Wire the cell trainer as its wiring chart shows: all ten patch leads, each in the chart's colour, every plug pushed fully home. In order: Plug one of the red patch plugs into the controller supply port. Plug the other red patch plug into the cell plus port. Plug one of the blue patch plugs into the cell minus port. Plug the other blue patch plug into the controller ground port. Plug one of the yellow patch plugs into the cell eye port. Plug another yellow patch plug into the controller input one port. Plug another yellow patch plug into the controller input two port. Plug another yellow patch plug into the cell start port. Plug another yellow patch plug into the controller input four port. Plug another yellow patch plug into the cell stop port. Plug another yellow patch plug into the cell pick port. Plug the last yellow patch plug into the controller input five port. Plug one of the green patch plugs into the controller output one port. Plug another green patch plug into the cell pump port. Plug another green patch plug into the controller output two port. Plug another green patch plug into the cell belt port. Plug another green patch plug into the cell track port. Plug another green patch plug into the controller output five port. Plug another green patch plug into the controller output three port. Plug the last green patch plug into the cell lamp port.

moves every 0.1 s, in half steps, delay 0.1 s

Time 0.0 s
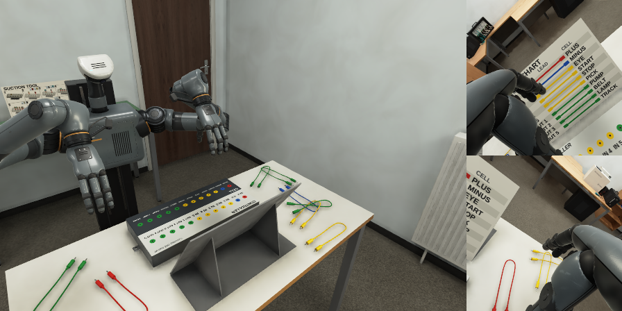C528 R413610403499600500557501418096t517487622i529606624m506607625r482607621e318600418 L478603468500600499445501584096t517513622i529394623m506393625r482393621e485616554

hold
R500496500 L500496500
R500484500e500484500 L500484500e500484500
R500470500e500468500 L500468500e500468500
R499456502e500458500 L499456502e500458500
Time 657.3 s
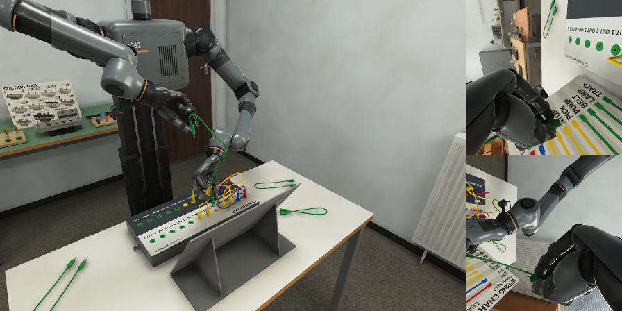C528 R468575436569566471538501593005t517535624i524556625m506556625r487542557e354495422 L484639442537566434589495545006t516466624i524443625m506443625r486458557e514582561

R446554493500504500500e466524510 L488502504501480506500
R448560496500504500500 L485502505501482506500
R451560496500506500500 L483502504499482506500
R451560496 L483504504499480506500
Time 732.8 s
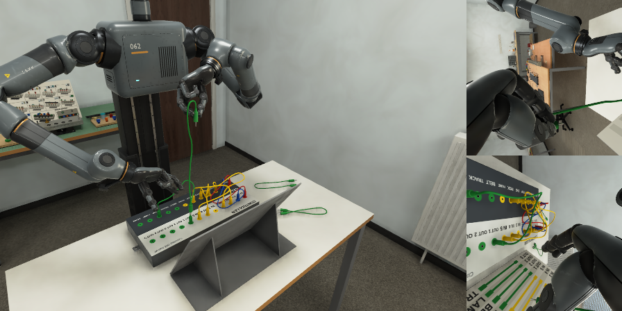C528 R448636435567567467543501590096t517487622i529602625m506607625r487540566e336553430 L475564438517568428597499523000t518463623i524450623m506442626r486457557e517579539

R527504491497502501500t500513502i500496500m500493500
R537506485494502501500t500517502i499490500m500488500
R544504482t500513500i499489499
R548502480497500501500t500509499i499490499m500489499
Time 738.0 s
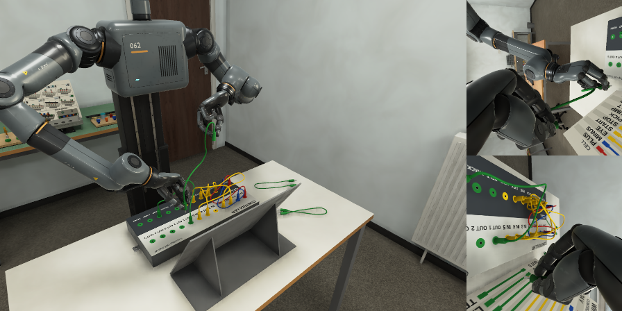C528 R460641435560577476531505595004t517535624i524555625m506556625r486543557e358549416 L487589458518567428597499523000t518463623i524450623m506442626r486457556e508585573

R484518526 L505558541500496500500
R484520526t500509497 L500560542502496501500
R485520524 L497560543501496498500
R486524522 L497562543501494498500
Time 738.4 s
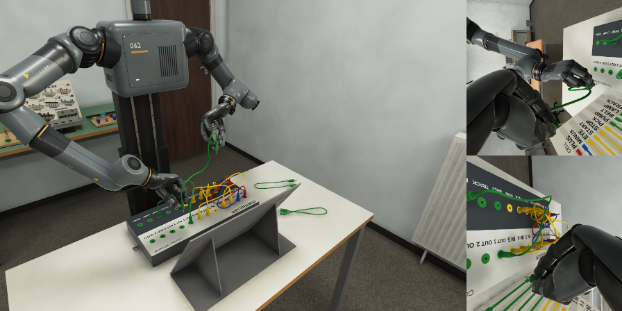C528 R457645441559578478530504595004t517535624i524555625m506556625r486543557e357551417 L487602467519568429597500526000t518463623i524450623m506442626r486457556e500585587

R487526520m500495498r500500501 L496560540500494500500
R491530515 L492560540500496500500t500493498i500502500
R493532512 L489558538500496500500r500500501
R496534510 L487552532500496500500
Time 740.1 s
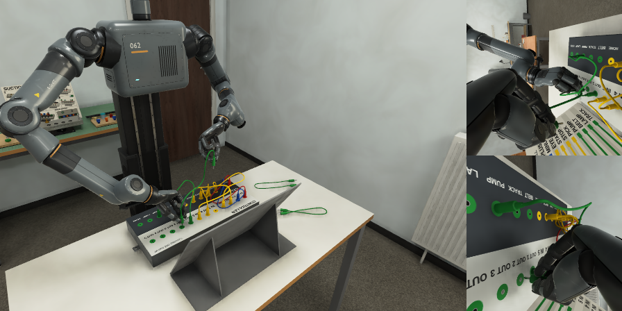C528 R455665446559578478530504595004t517535624i524555625m506556625r486543558e357568425 L483624482524568430595499531000t518463623i524451624m506443626r486457557e483580605

R496502495501500498500
R498502499501500498500
hold
R500500500
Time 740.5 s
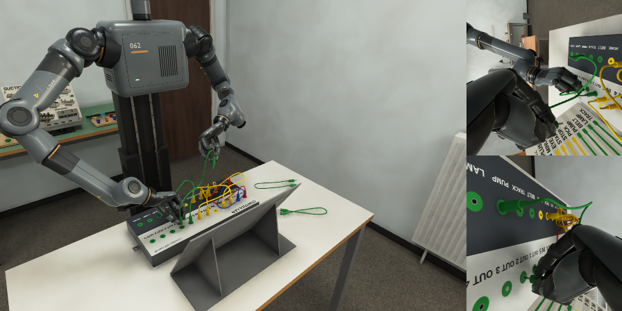C528 R454666445560577479530503595004t517535624i524555625m506556625r486543558e356569426 L483624482524568430595499531000t518463623i524451624m506443626r486457557e483580605

hold
hold
R500502500
hold
R500502500
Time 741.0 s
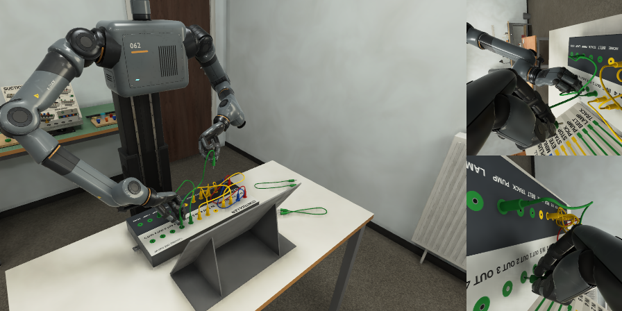C528 R454666445560577479530503595004t517535624i524555625m506556625r486543558e356569426 L483624482524568430595499531000t518463623i524451624m506443626r486457557e483580605

hold
hold
R500502500
R500504500
R500506500
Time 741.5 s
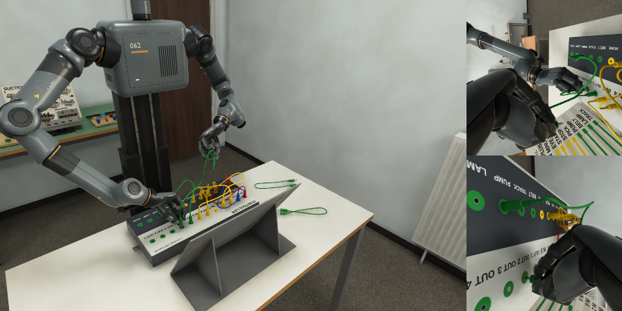C528 R454667445560577479530503595004t517535624i524555625m506556625r486543558e357569426 L483624482524568430595499531000t518463623i524451624m506443626r486457557e483580605

R500506500
hold
R500504500
Rt501511497m500494497
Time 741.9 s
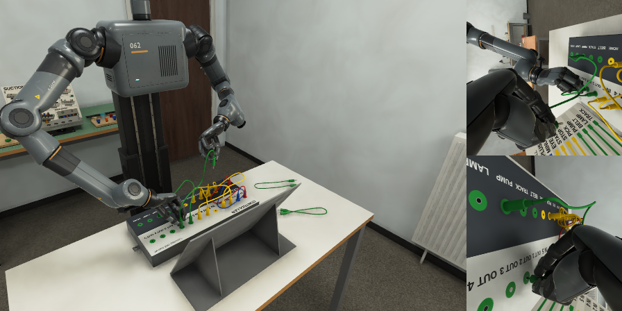C528 R454667445560577479530503595004t517535624i524555625m506556625r486543558e357570427 L483624482524568430595499531000t518463623i524451624m506443626r486457557e483580605

Ri500496498m500493497r500500499
Rt501512496
Rt501515496i500494498m500492497
Rt502523492i499491497m500488495
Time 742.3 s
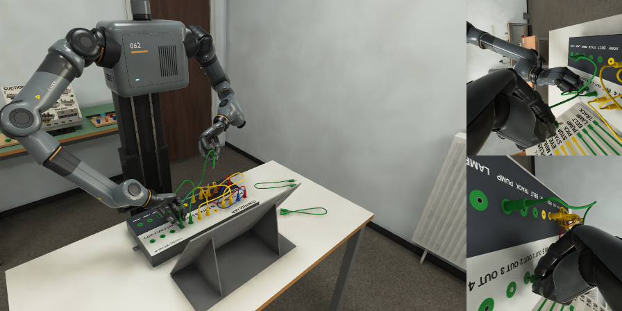C528 R454668445560577479530503595004t517535624i524554624m506556625r486543557e357570427 L483624482524568430595499531000t518463623i524451624m506443626r486457557e483580605

Rt503528488i499488495m500486492
Rt503528488i499488495m500485492
Ri499488495
R502504501
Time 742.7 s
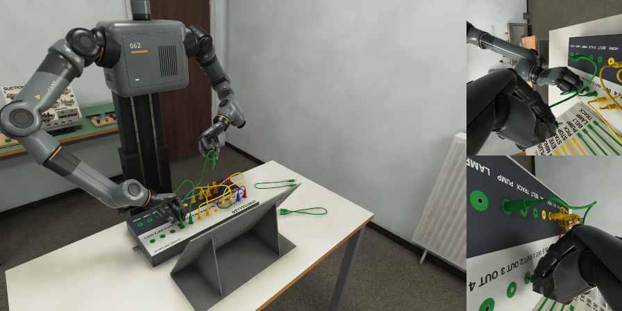C528 R454668445560577479530503595002t517536624i524553624m506556625r486543557e357570427 L483624482524568430595499531000t518463623i524451624m506443626r486457557e483580605

R503506499
R501508498
R501508498
R500508500
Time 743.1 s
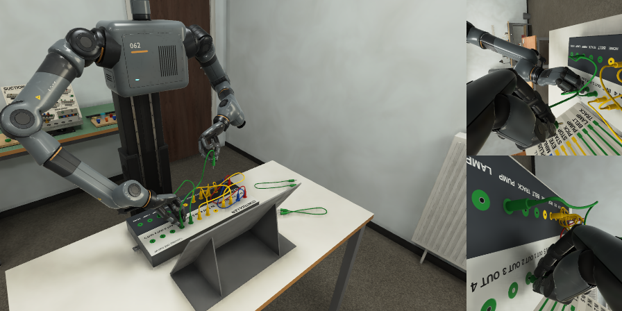C528 R454668445560577479530502595002t517536624i524553624m506556625r486543557e357570427 L483624482524568430595499531000t518463623i524451624m506443626r486457557e483580605

R500510500
R501512498
R501512498
R501514498
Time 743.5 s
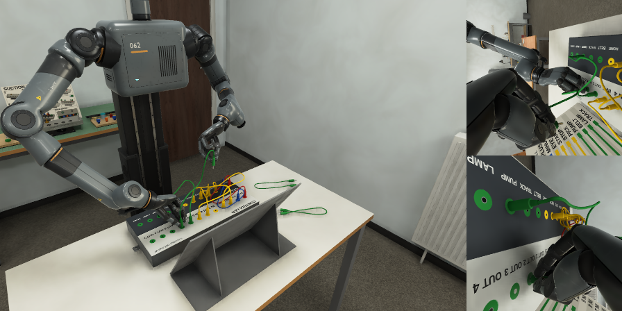C528 R454669445561577479530503595002t516536624i524552624m506556625r486543557e357571428 L483624482524568430595499531000t518463623i524451624m506443626r486457557e483580605

R501514498
R501512498
R499514497
hold
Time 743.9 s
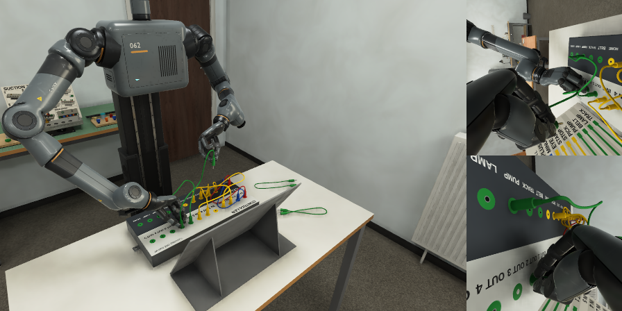C528 R454670445561577479530503595002t516536624i524552624m506557625r486543557e357572428 L483624482524568430595499531000t518463623i524451624m506443626r486457557e483580605

hold
hold
R500510496
R500508496
R502506497
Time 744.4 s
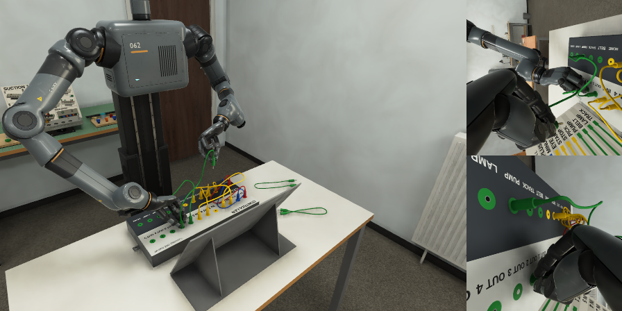C528 R454670445561577479530502595002t516537624i524552624m506557626r486543557e357572428 L483624482524568430595499531000t518463623i524451624m506443626r486457557e483580605

R502504497
R501502498
R501502498r500500499
Rt503519492i500495497m500490494r500499502
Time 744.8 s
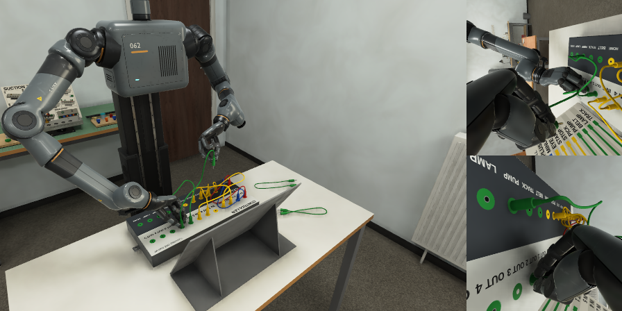C528 R454670445560577479530503595002t516537624i524552624m506557626r486543557e358572428 L483624482524568430595499531000t518463623i524451624m506443626r486457557e483580605

Rt501503498i501506500m500502498r500498506
Rt501491500i501512501m500509499r500499507
Rt501489500i501514501m500509499r500499506 L500500500
Rt501488501i501511501m500508500r500499507
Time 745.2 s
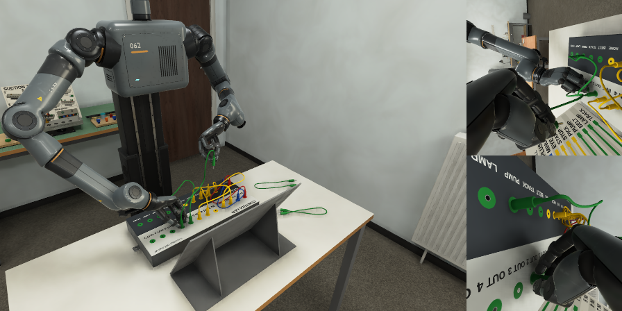C528 R454670445560577479530503595012t517533623i525561624m506563624r487541563e358572428 L483624482524568430595499531000t518463623i524451624m506443626r486457557e483580605

Rt500495500m500503500r500499504
Rt500499500i500504500r500500503
Rm500499500
hold
hold
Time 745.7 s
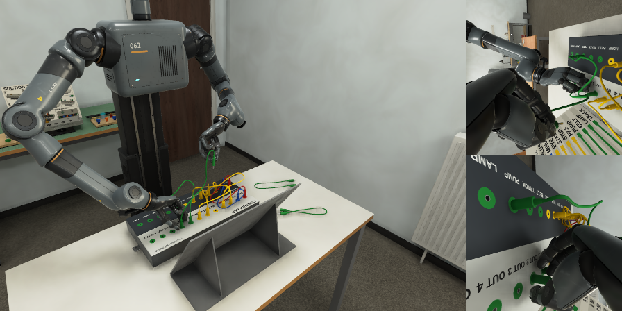C528 R454670445560577479530503595025t517526623i525568624m506567624r487540568e358572428 L483624482524568430595499531000t518463623i524451624m506443626r486457557e483580605

R493490503i500501501
R483480504r500500499
R477468502502504497500i500499500
R474460500506508494500i500498500
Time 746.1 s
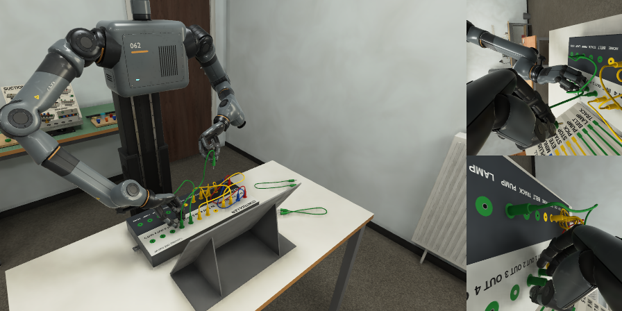C528 R452667445560577479531502595026t517526623i526569625m506567624r487540568e356570428 L484624482524568430595499531000t518463623i524451624m506443626r486457557e483580605

R471458498509512494500r500500499
R471460494511516493500
R473466490515518491500
R474472489516520489500
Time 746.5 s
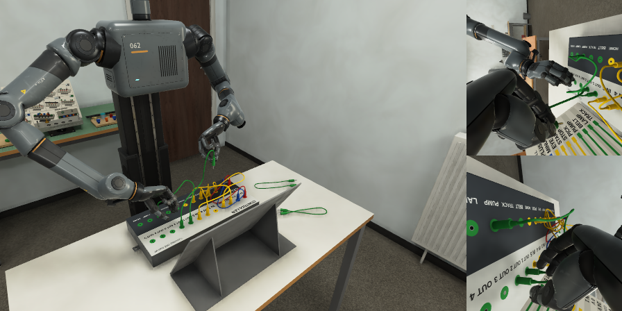C528 R446658445562576478540493591025t517526623i525568625m506567624r487540567e345566430 L483624482524568430595499531000t518463623i524451624m506443626r486457557e483580605

R472478488515522488500 L497500498504498500500
R474478489515522488500 L491502495509496501500
R475478487516522489500e463494534 L488504493513494501500
R475480487516522489500 L485506491515492502500
